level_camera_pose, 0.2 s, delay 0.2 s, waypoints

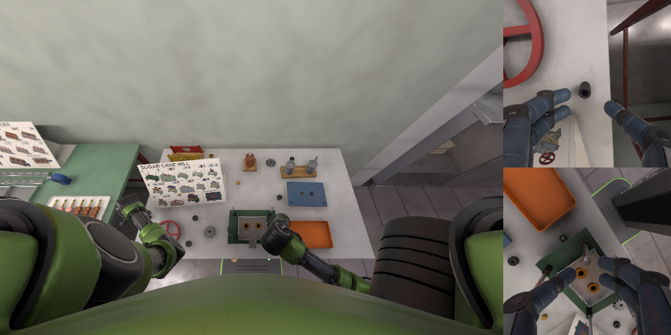R 100 779 128, -4 100 -4, -50 -5 -87, 26, tips 0 -22 145, 12 21 146, -12 21 147. L -604 952 251, 0 100 0, -98 0 20, 40, tips 0 29 145, 12 -28 146, -12 -27 147. Base. Head 0 60. Camera 1024, 0 87 50, 100 0 0
R525695282496600496450495413026t500500500i500500500m500500500 L349738313500600500402500520040t500500500i500500500m500500500 B500500500 E500500

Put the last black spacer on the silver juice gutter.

R525695282496600496451495413026 L349747313500600500402500520040i500499500m500499500 B500500501 E504500
